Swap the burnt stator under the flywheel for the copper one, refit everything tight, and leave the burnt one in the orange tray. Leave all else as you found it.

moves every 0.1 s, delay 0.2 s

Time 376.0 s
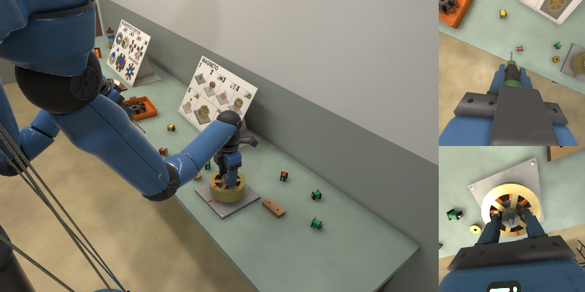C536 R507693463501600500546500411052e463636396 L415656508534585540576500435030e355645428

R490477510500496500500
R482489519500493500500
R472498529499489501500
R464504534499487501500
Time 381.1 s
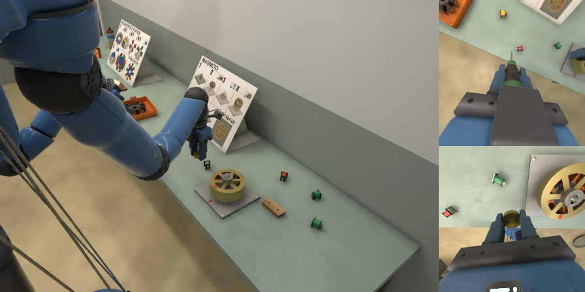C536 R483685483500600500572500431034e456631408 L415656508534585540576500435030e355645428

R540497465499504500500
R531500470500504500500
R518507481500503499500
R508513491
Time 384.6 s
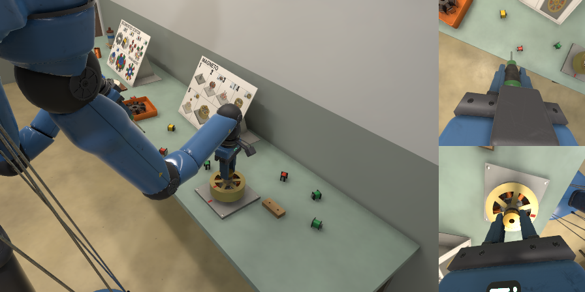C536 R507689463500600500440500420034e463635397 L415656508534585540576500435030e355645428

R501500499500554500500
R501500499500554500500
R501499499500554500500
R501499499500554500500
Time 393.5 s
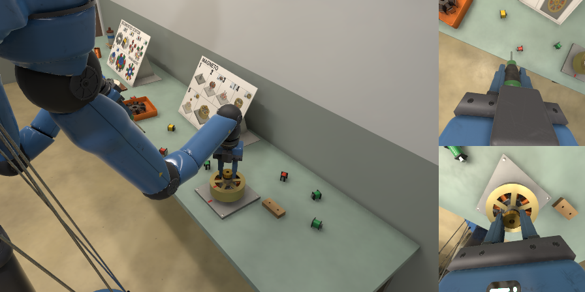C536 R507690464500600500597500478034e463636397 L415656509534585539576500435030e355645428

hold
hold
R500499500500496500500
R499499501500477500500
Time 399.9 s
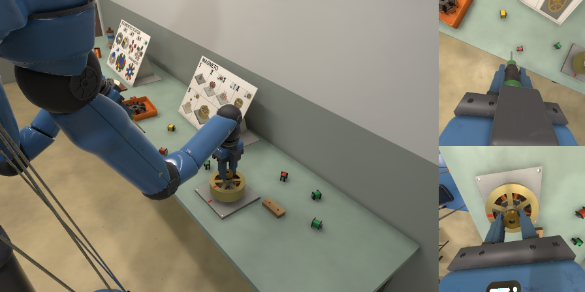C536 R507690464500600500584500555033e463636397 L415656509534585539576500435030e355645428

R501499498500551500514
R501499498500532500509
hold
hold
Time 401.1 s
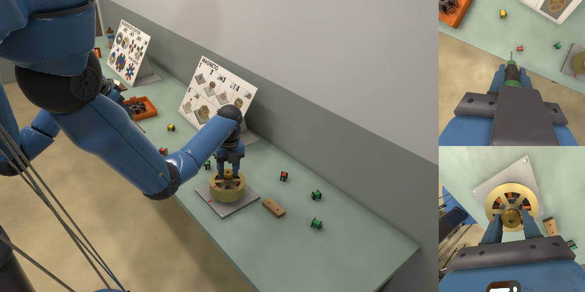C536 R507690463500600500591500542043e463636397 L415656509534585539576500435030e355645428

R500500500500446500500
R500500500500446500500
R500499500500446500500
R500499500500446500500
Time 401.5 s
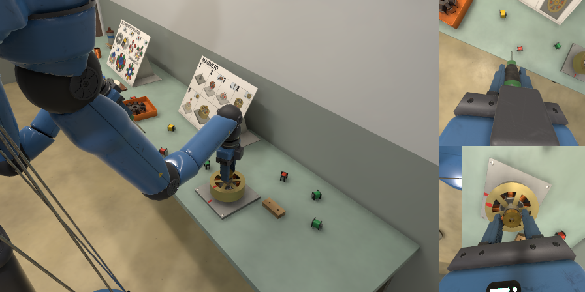C536 R507690464500600500531500595042e463636397 L415656508534585540576500435030e355645428

R500500500500446500500
R499500500500446500500
R499500500500446500500
R500500499500446500500
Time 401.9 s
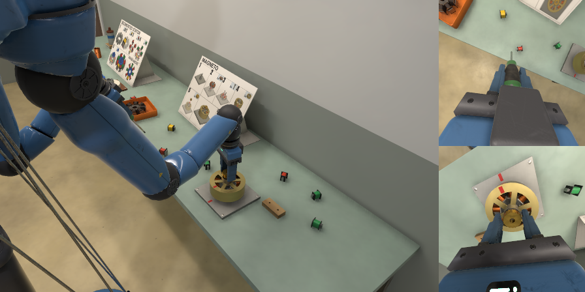C536 R507690464500600500451500587042e463636397 L415656508534585540576500435030e355645428

R500500499500446500500
R500499500500446500500
R500499500500446500500
R500500500500446500500
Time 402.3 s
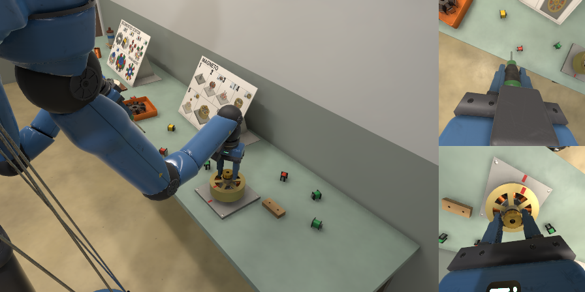C536 R507690463500600500403500523042e463636396 L415656508534585540576500435030e355645428

R500500500500446500500
R500500500500446500500
R500500500500446500500
R500499500500446500500
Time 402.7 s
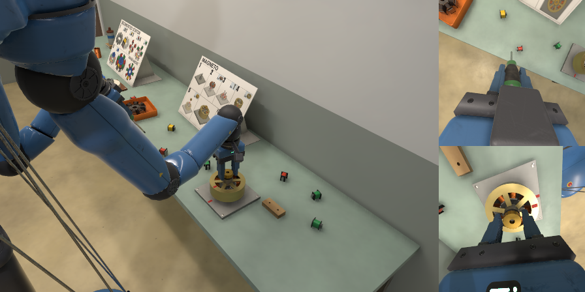C536 R507690463499600500417499444042e463636397 L415656508534585540576500435030e355645428

R500499500500450500500
R500499500500469500500
hold
hold
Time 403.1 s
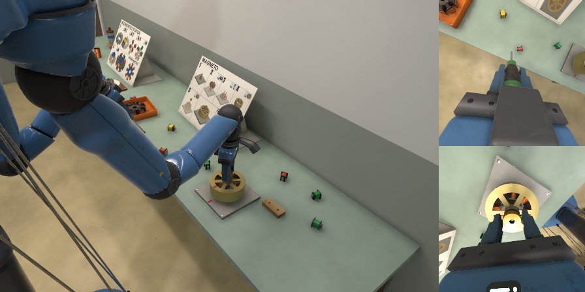C536 R507690463499600499483499401042e463635397 L415656508534585540576500435030e355645428

R499500499500500500460
R499500499500500500460
R500500500500500500460
hold
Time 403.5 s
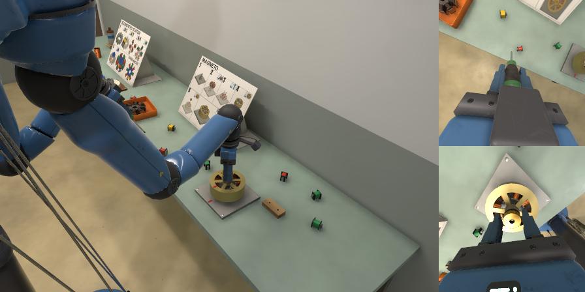C536 R507690463500600499492499400042e463635397 L415656508534585540576500435030e355645428

R500500500500500500463
hold
hold
hold
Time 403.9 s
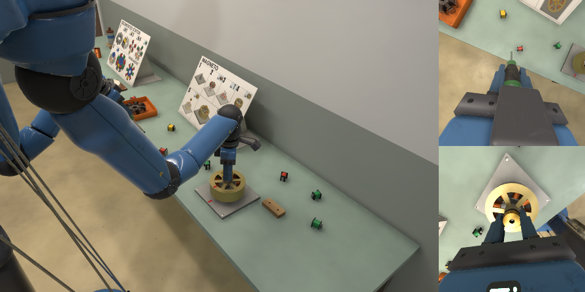C536 R507690463500600499492499400034e463635397 L415656509534585540576500435030e355645428

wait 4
R500500499
hold
hold
R500500499500523499500
R500500499500546499500
R500500499500553500500
R500500499500554500500
R500500499500554500500
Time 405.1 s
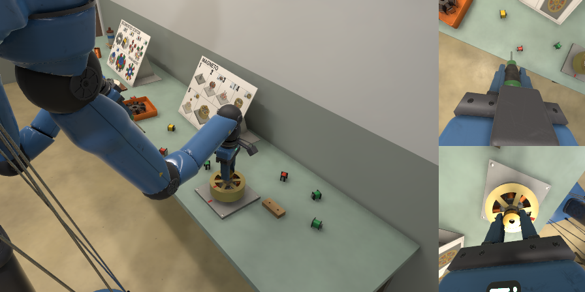C536 R507690463500600499450499413034e463635397 L415656509534585540576500435030e355645428

R500500499500554500500
R500500499500554500500
R500500499500554500500
R501500499500554500500
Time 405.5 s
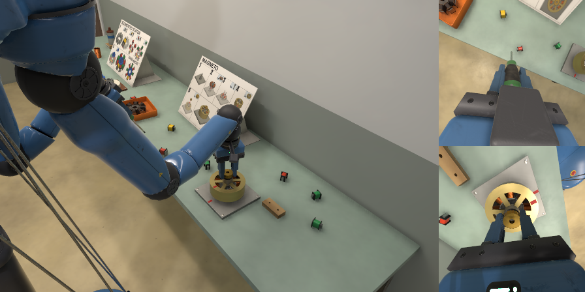C536 R506690463499600500403499478034e463636397 L415656509534585540576500435030e355645428

R501500499500554500500
R501500499500554500500
R501500499499554500500
R501500499499554500500
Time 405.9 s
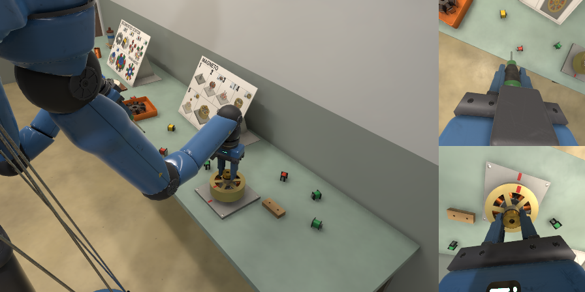C536 R507690464499600500424499565034e463636397 L415656509534585540576500435030e355645428

R501500499500555500500
R501500499500555499500
R501500498499554500500
R501500498499554500500
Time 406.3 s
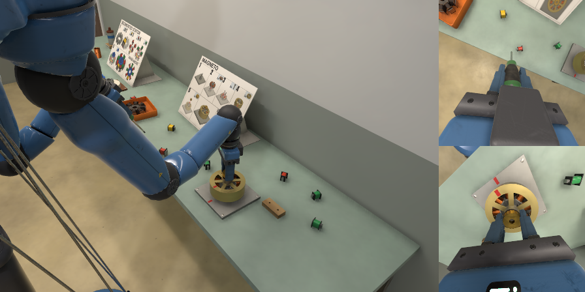C536 R507690464499600501486499599034e463636397 L415656509534585540576500435030e355645428

R501500498499554500500
R501500498499554500500
R501500498499554500500
R501500498499554500500
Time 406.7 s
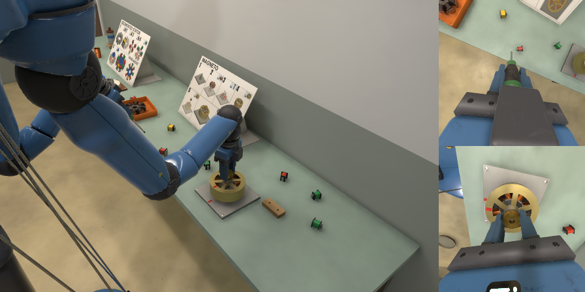C536 R507691464500600501563500578034e463636397 L415656509534585539576500435030e355645428

R501500498499554500500
R501500498499554500500
R501500498499551500515
R501500498499531500509
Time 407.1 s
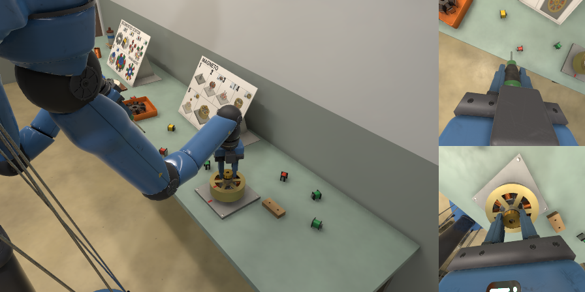C536 R507691464500600501600500506034e463636396 L415656509534585539576500435030e355645428

R501500498499511500500
hold
R500499499500496500500
R500499500500477500500
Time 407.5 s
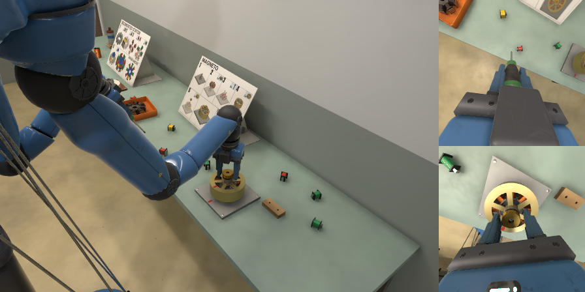C536 R507691463501600500595499468049e463636397 L416656508534585539576500435030e355645428

R499500500500457500500
R499500500500449500500
R500500500500447501500
R500499500500447501500
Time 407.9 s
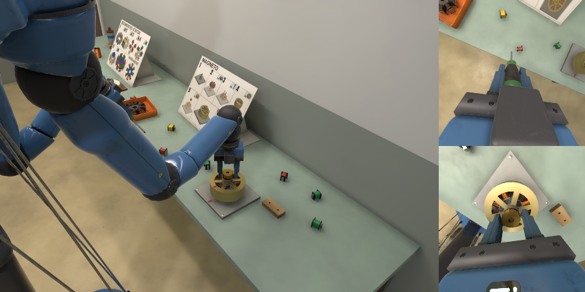C536 R507691463501600500599499511043e463636396 L415656508534585540576500435030e355645428

R500499500500448500500
R500500500500447500500
R500500500500447500500
R500499500500447500500
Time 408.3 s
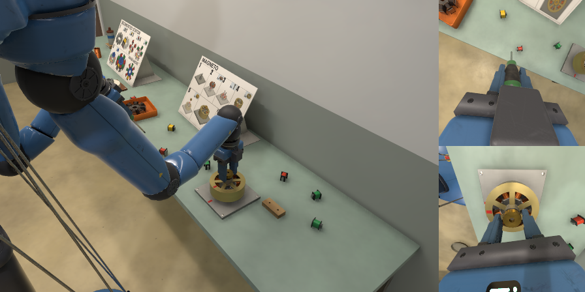C536 R507691463500600500561500580043e463636397 L416656508534585540576500435030e355645428

R499499500500447500500
R499500500500447500500
R500500499500447500500
R500500499500447500500
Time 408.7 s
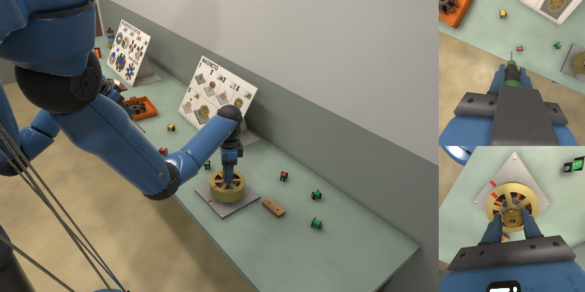C536 R507691464500600500484500599043e463636397 L415656508534585540576500435030e355645428

R500500500500447500500
R500500500500448500500
R500499500500448500500
R500499500500447500500
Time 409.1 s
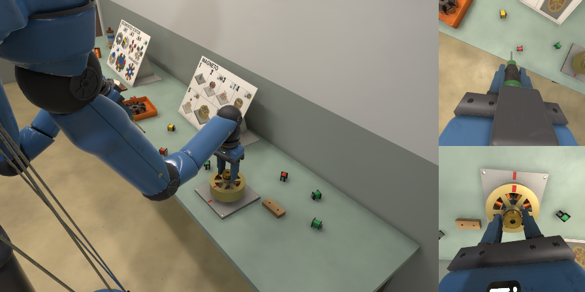C536 R507691463500600500417500556043e463636396 L415656508534585540576500435030e355645428

R500500500500447500500
R500500500500448500500
R500499500500447500500
R500499500500447500500
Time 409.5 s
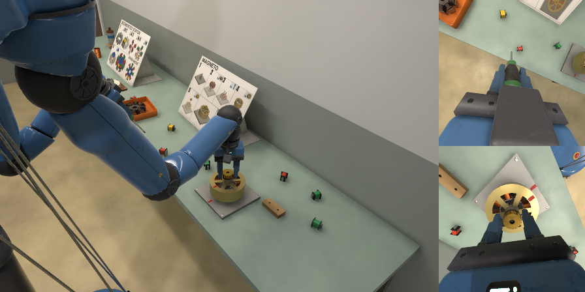C536 R507691463500600500402500479043e463636396 L415656508534585540576500435030e355645428

R500500500500447500500
R500500500500447500500
R500500500500447500500
R500500500500447500500
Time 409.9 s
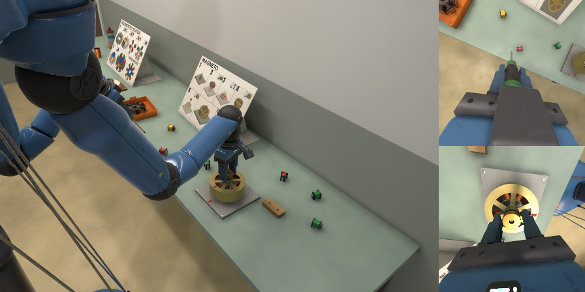C536 R507691463500600500457500410043e463636397 L415656508534585540576500435030e355645428

R500499500500451500500
R500499500500470500500
R499500500500490500500
hold
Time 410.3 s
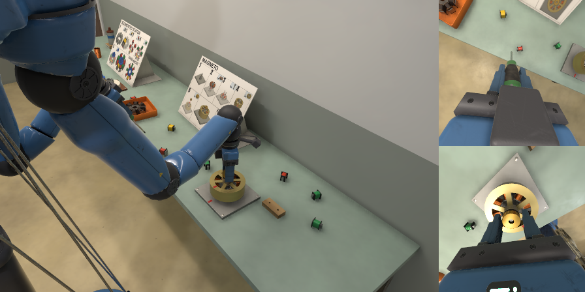C536 R507691463500600499519500402043e463636397 L415656508534585540576500435030e355645428

R500500499500500500460
R500499499500500500460
R500499500500500500460
R500500500
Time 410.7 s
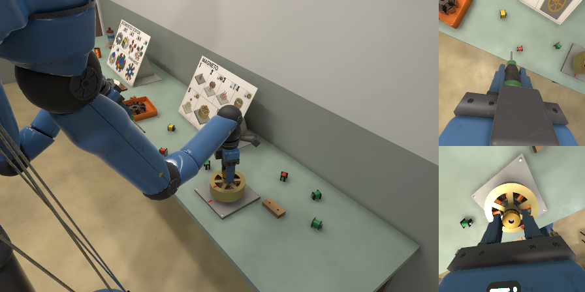C536 R507691463500600499522499403043e463636397 L415656508534585540576500435030e355645428

hold
R500500499500500500490
R500500499500500500490
R500500499500500500490
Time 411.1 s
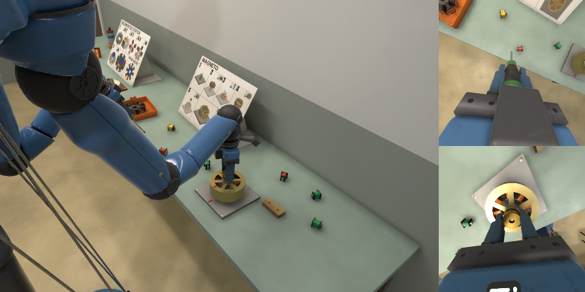C536 R507691463500600500523500403034e463636397 L415656509534585540576500435030e355645428

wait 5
R500500498500523500500
R500500498500545500500
R500500498500553500500
R500500498500554500500
R500500498500554500500
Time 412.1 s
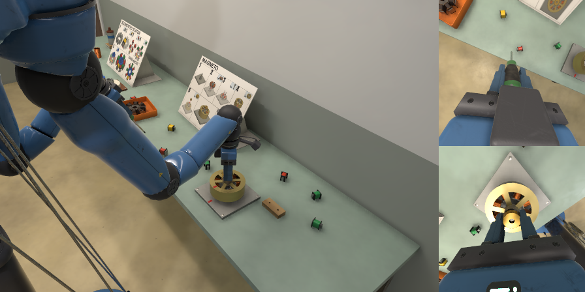C536 R507691463500600500480500402034e463636397 L415656509534586539576500435030e355645428

R501500498500553500500
R501500498499553500500
R500500499499554500500
R500500499500554500500
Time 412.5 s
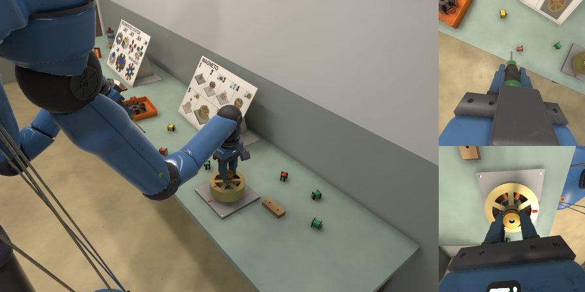C536 R507691463500600500421500439034e463636397 L415656509534585539576500435030e355645428

R500500498500554500500
R500500498499553500500
R500500498499553500500
R500500498500554500500
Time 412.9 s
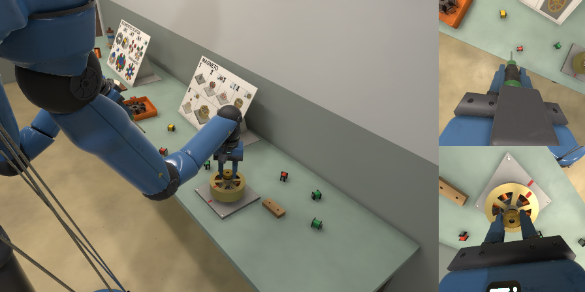C536 R506691464500600500401500515034e463636396 L415656509534585539576500435030e355645428

R501500498500554500500
R501500498500554500500
R500500499500554500500
R500500499500553500500
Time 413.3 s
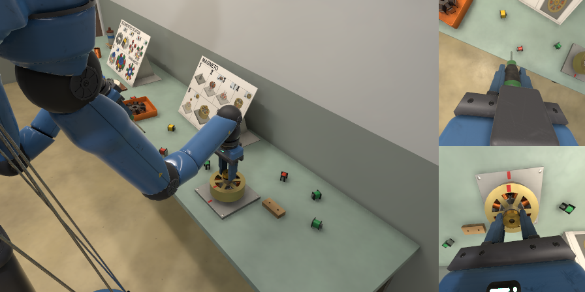C536 R507691464500600500443500582034e463636397 L415656509534585539576500435030e355645428

R500500498500553500500
R500500498500554500500
R500500498500554500500
R500500498500553500500
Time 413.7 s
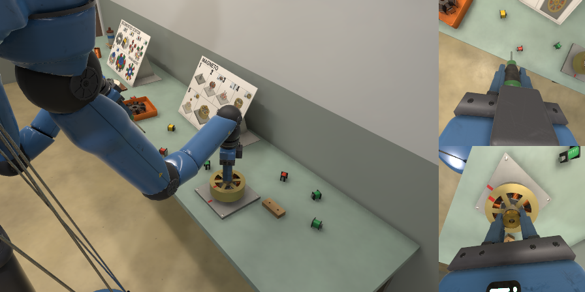C536 R507691464500600500519500598034e463636397 L415656509534585539576500435030e355645428

R500500498500553500500
R500500498500554500500
R500500498500552500500
R500500499500539500500
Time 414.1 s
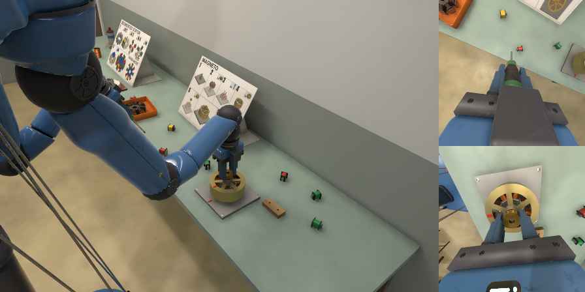C536 R507691464500600500584500554034e463636397 L415656509534586539576500435030e355645428

R500500500500500500500
hold
hold
hold
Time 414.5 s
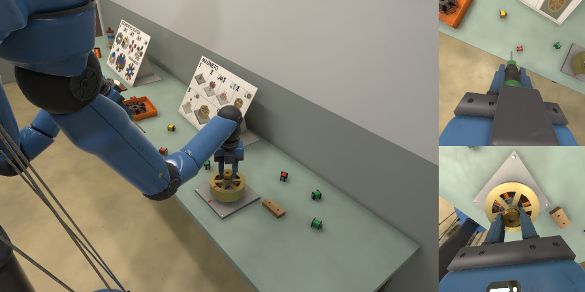C536 R507691463500600500599500516034e463636396 L415656508534585540576500435030e355645428

hold
R500500500500499500521
hold
hold
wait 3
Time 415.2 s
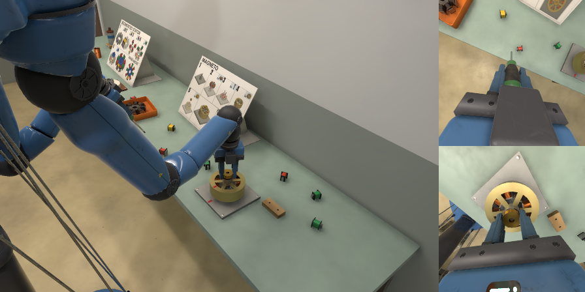C536 R507691463500600500599500516034e463636397 L415656508534585540576500435030e355645428

R500499500
hold
hold
R500498500
R500491500
